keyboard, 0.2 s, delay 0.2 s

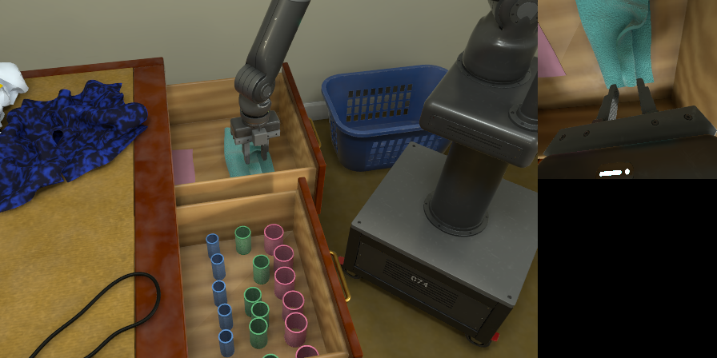R -33 887 913, -1 100 0, 95 1 31, 34. Camera 977, 0 73 69, 100 0 0

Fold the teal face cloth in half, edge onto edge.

> s1
